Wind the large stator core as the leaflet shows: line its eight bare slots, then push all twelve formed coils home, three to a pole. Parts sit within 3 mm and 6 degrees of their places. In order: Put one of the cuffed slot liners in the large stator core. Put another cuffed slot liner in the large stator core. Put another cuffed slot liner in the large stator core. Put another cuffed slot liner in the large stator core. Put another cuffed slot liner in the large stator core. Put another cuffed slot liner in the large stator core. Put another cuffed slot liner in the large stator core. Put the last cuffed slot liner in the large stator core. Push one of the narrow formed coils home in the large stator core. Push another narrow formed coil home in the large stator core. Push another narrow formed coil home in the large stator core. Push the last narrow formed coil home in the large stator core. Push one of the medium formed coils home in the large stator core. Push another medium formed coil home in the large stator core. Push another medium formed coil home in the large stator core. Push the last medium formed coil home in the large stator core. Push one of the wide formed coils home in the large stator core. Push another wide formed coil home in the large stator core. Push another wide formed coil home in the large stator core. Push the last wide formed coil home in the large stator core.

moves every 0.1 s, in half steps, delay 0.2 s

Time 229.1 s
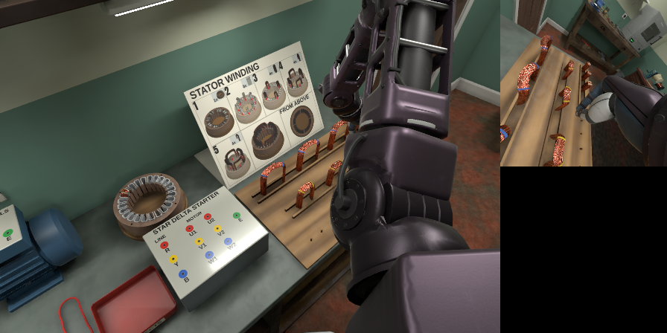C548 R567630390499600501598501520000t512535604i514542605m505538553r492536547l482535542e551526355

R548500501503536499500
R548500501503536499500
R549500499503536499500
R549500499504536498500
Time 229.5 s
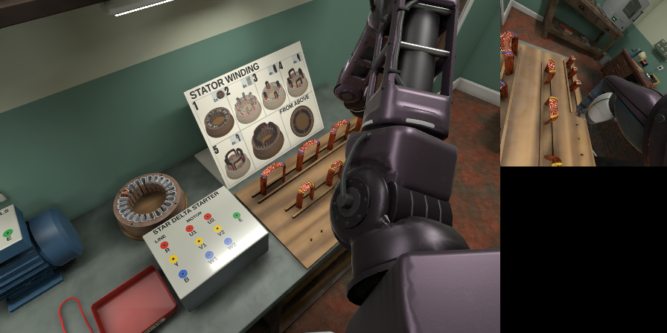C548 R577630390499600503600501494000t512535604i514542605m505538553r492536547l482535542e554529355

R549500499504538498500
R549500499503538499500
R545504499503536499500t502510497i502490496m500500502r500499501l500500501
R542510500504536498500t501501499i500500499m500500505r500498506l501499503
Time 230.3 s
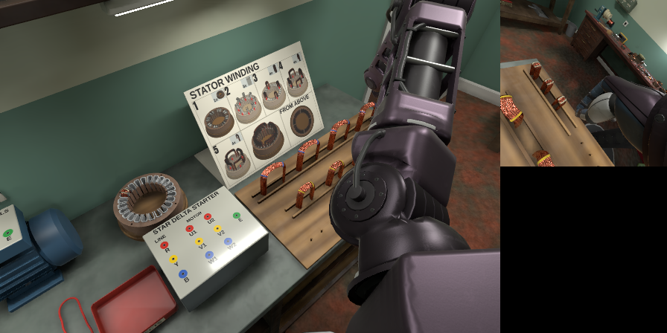C548 R596632392503600507584502446000t512534604i515543605m505537556r492534550l482535544e562540357

R529520501505532496500t500489500i499511500r500500502l500500501e530556497
R524522503505526496500l500500501e545562487
R514528499502516497500r500500502l500500501e540558487
R505532496l500499502
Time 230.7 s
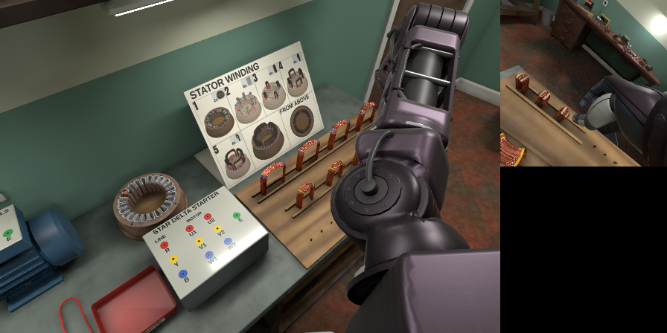C548 R603637393508599509567501426009t512524604i513555605m505537562r492534553l482534548e567551358

R498522496
hold
R498498496
hold
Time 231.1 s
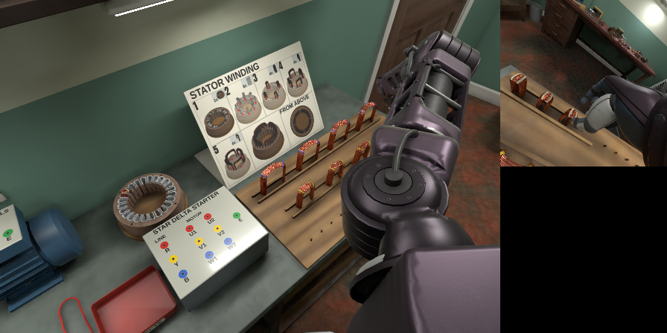C548 R606643393510599509560501420019t512517604i513562605m505536563r492534555l482533550e573560356

hold
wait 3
R497496498
hold
R497496498
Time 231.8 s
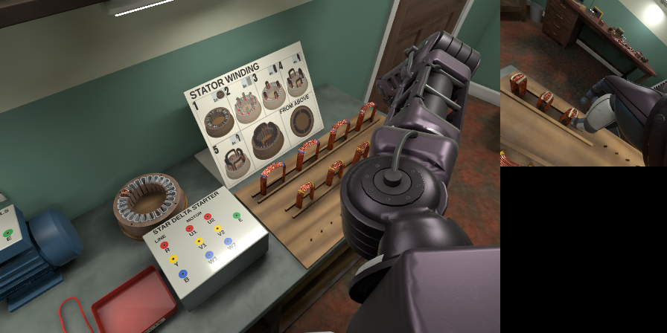C548 R606643393510599509560501420019t512517604i513562605m505536563r492534555l482533550e573560356

hold
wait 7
R497504501501498498500
R495510504
R496518502501498498500
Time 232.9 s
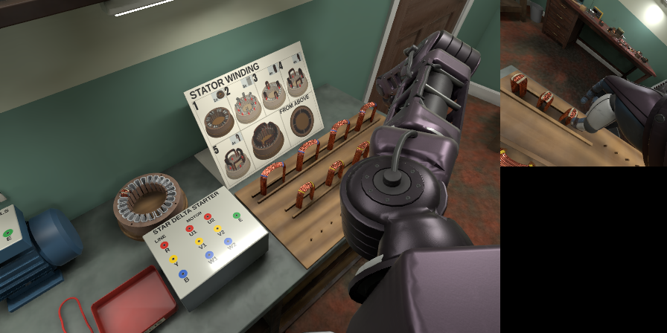C548 R606643393510599509560501420019t512517604i513562605m505536563r492534555l482533550e573560356

R498522499
R498522499
R497518498
R498514496
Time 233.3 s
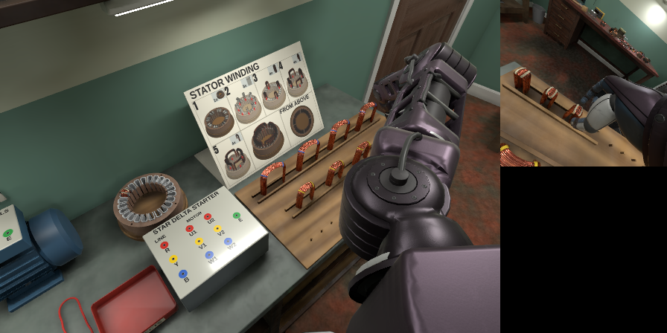C548 R606647394511599509561501421019t512517604i513562605m505536563r492534555l482533550e574564355

R498510496
hold
hold
hold
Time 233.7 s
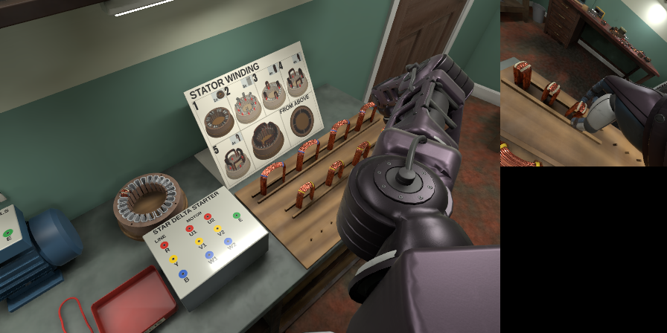C548 R606651394511599509561501421019t512517604i513562605m505536563r492534555l482533550e575569354

Rt500505500i500495500
hold
Rt500505500i500495500
Rt500504500i500495500
Rt500504500i500495500
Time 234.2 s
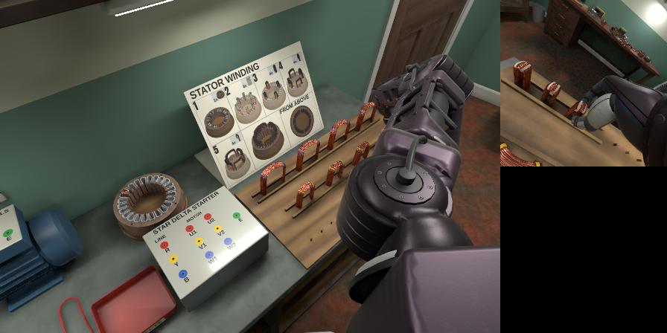C548 R606651394511599510561501421015t513520604i513558605m505536563r492534555l482533550e575569354

Ri500494500
Rt500504500i500494500
Rt500504500i501494500
Rt500504500i501494500
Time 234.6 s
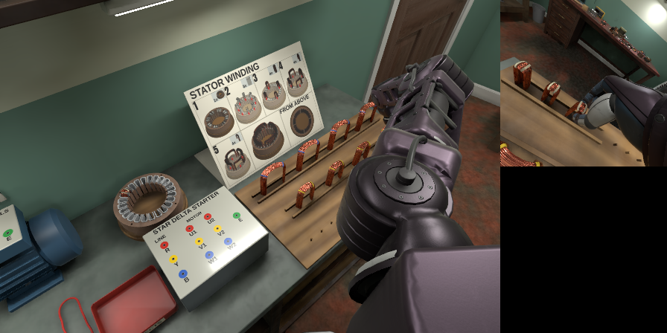C548 R606651394511599510561501421007t513525604i513552606m505536563r492534555l482533550e575569354

Rt500504500i501494500
Rt500501500i500496499
Rt501505498i501494497m500500498r500500499l501500499
Ri501494497m500500497r500500498l501500498
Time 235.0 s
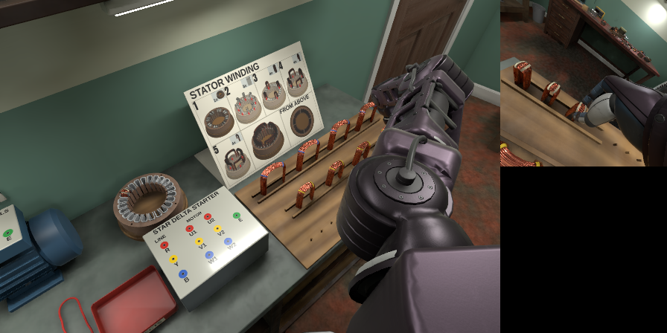C548 R606650394511599510561501421002t513527605i513548607m505536563r492534555l482533550e575569354

Ri501496498
Rt500505499i500498499m500500497r500500498l500500498
hold
hold
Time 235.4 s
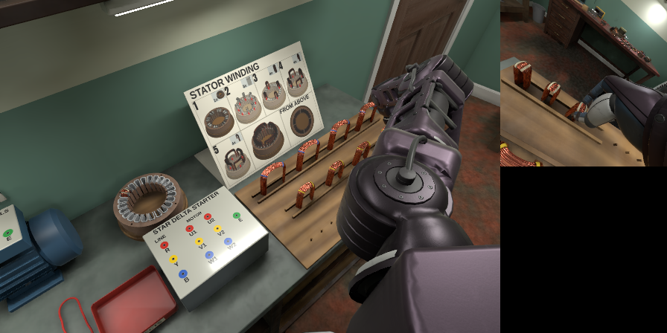C548 R606651394511599509561501421000t513529604i514546605m505537560r492534553l483533548e575569354

Rt500503499i500496499m500500499r499501498l500501499
hold
hold
hold
hold
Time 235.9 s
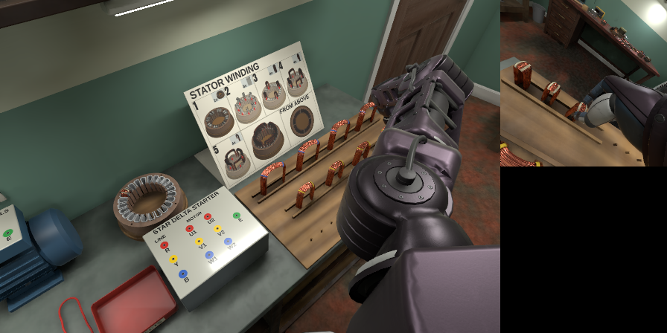C548 R606651394511599509561501421000t513529604i514546605m505537558r491535551l482534547e575569354

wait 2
R498478496
R497458498500498500500
R492448498500492500500
R484448500499484502500
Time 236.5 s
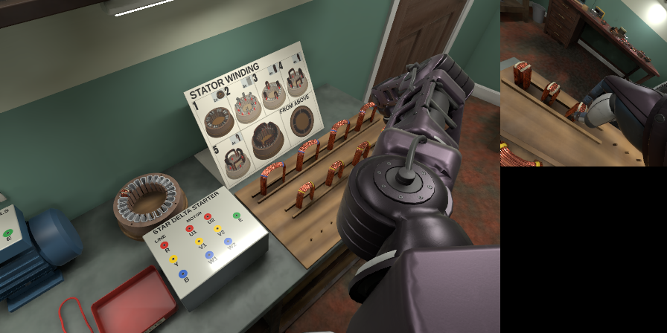C548 R606649394511599510561501421000t513529604i514546605m505537558r491535551l482534547e575568354

R475454499498476503500e493440500
R469462498498470503500
R464464497496468502500e483442501
R463462499496468502500e477442503
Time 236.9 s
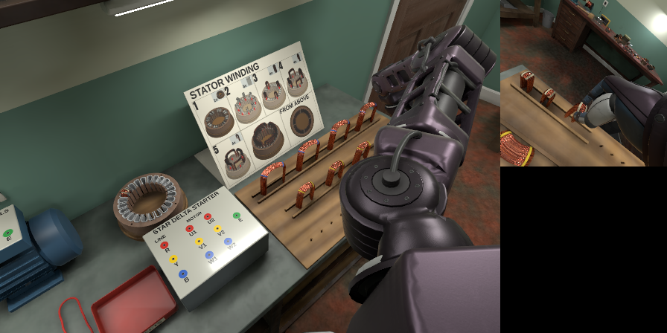C548 R603639395509599510569501428000t513529604i514546605m505537558r491535551l482534547e576555354

R463464499496468502500
R463466499496468502500
R463466499498466503500
R464466497498466503500
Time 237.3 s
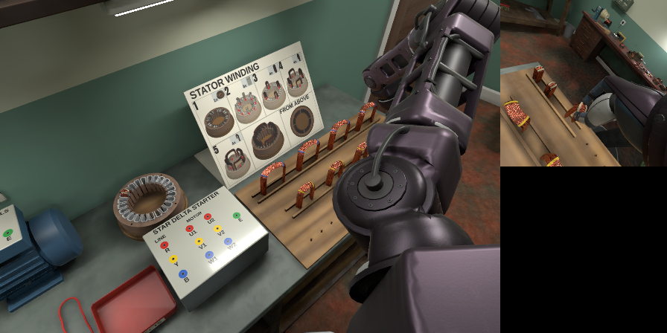C548 R596632394505599509584500446000t513529604i514546605m505537558r491535551l482534547e572543353

R462470498496468502500
R461478500497468501500
R459488499499468502500
R457494498500468500500
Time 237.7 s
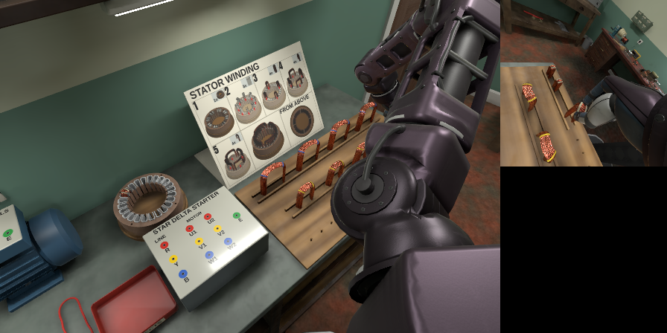C548 R588625394501600507595501468000t513529604i514546605m505537558r491535551l482534547e571534351

R457496498500466500500
R456498499500466500500
R456498499502468501500
R454498498502468501500
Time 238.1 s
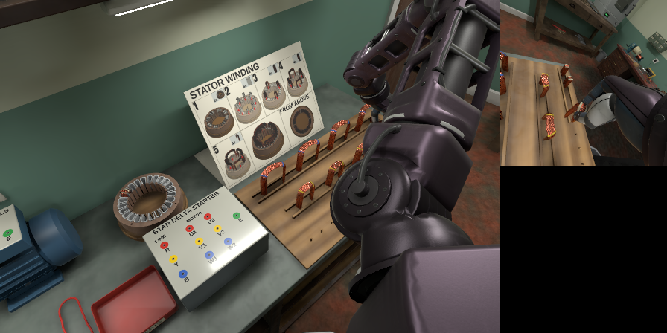C548 R580623394500600507600501492000t513529604i514546605m505537558r491535551l482534547e568529350

R455496497499468502500
R454496498500466500500
R456496499500466500500
R453496500500468500500
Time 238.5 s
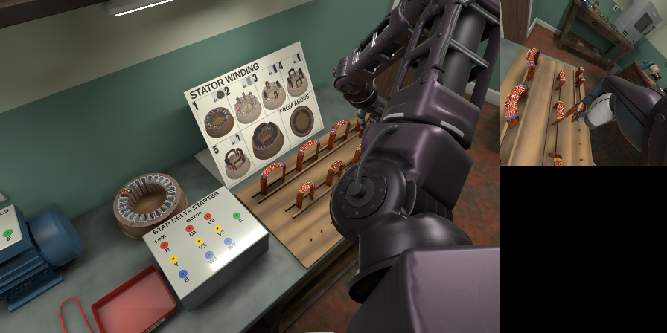C548 R572623394498600507599501513000t513529604i514546605m505537558r491535551l482534547e567527349

R454498498500468500500t501504499i500497499
R454498498500468500500
R456498499502466501500
R457498498502466501500
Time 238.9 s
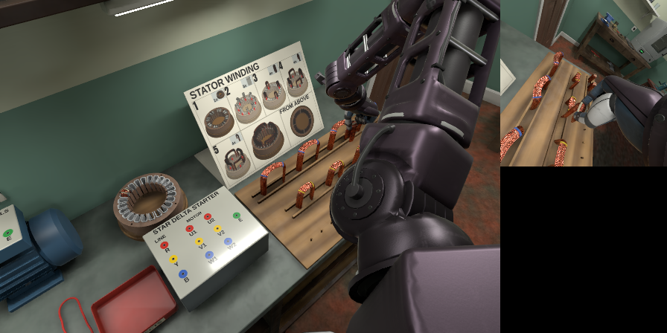C548 R563623394496600506593501537000t513529604i514546605m505537558r491535551l482534547e565525349

R455496494500468500500
R450496493500468500500
R449498492499468502500
R447500491499466502500
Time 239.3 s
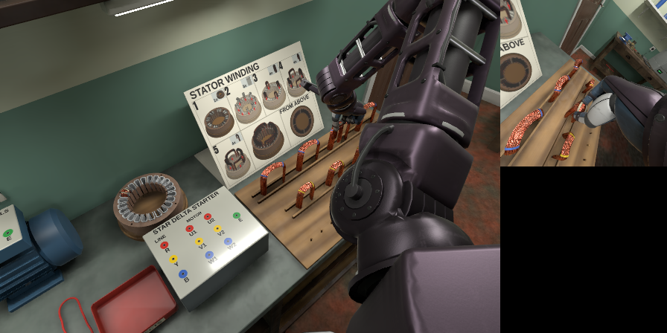C548 R553623394495600505579501561000t513529604i514546605m505537558r491535551l482534547e564524349

R447500491502466501500
R450498491502470501500
R467498492500482500500
R487498494500492500500
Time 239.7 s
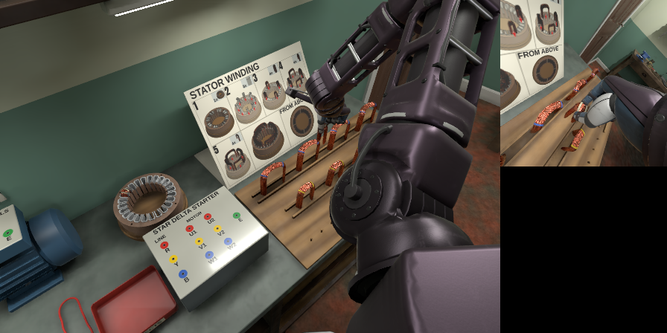C548 R543623393493600503562502578000t513529604i514546605m505537558r491535551l482534547e563525350

hold
hold
hold
hold
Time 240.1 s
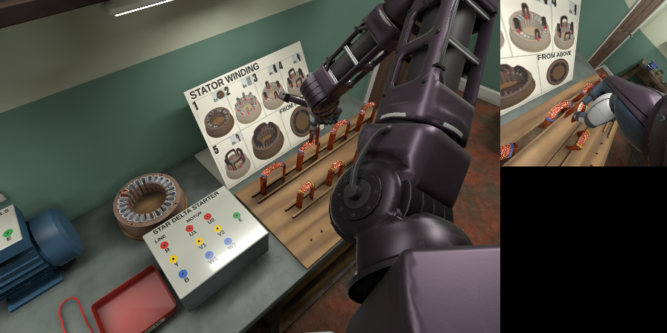C548 R539622392493600503555502584000t513529604i514546605m505537558r491535551l482534547e562525350

R498500499
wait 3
R478500494500486500500
R457500490500474500500
R448500490500468500500
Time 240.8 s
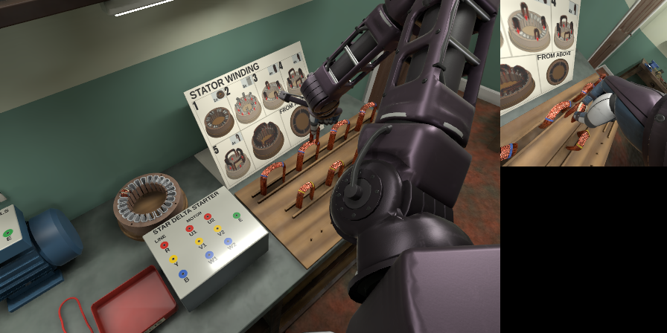C548 R539623393493600503554502584000t513529604i514546605m505537558r491535551l482534547e562525350

R447498491502466501500
R449498492502466501500
R450498491500468500500
R448498490499466502500
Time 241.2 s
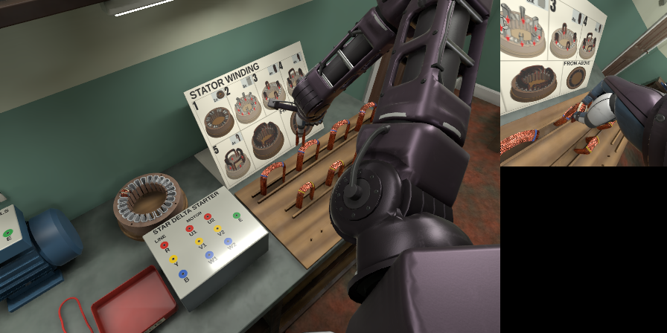C548 R528623391492600501533501594000t513529604i514546605m505537558r491535551l482534547e561526351

R448498490499466502500
R448498490502468501500
R450498491502468501500
R448498490499466502500
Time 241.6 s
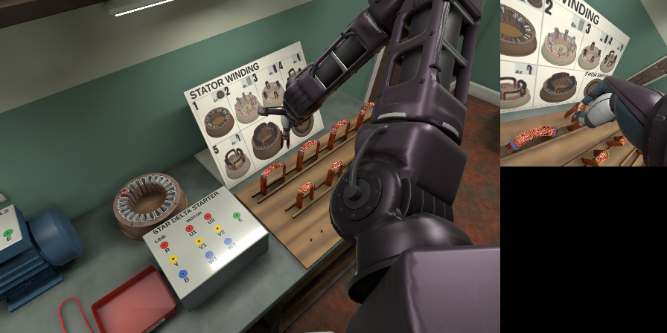C548 R519623390492600499512502599000t513529604i514546605m505537558r491535551l482534547e559527353

R447498487499466502500
R443498482501468503500
R440500476501468503500
R438502472499466502500
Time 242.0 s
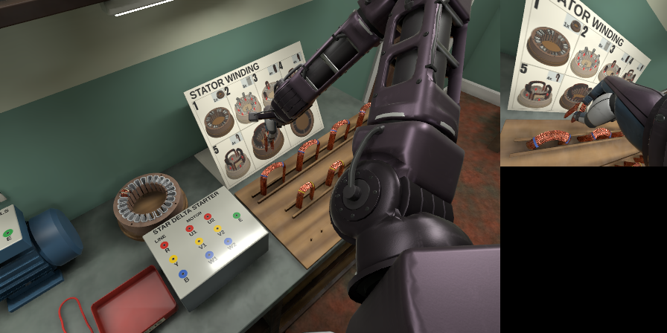C548 R507623388491600497485502599000t513529604i514546605m505537558r491535551l482534547e557528354

R438502472499466502500
R438500472499468502500
R439500470499468502500
R440500471499466502500
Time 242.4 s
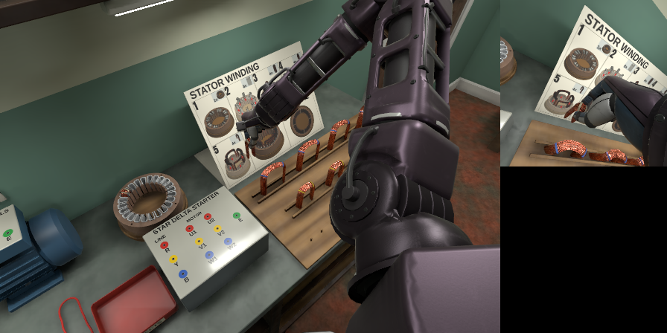C548 R496623384491599494464502593000t513529604i514546605m505537558r491535551l482534547e553530357

R438498472498466503500
R439498470498468503500
R437500469499468502500
R437500469501468503500
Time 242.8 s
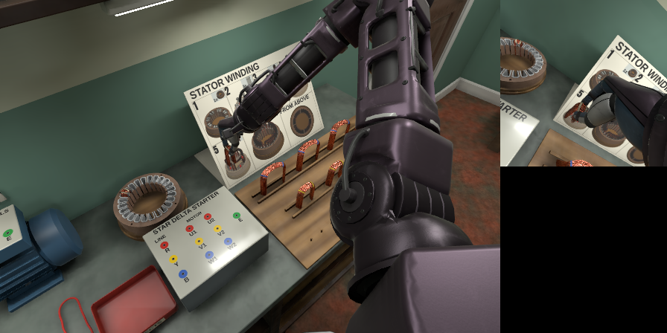C548 R481623377492599491440502580000t513529604i514546605m505537558r491535551l482534547e547532360

R436502471501466503500
R433504471499468502500
R431508470497470501500
R430512469498472499500
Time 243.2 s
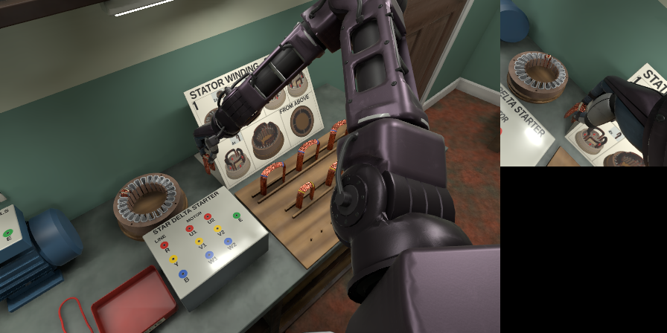C548 R467624372493599489422502563000t513529604i514546605m505537558r491535551l482534547e540536362

R428516468498472499500e441530509
R427518466498472499500
R429518462501474498500
R438522467501478498500e464564509
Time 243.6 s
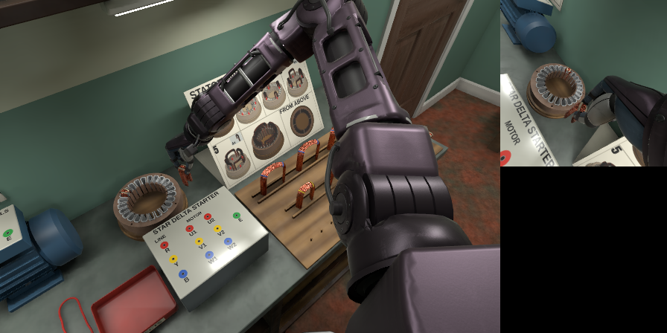C548 R452627366497599486411504545000t513529604i514546605m505537558r491535551l482534547e529541364

R455528478500484500500
R478532487
R496528495500498500500e500540504
R502516497
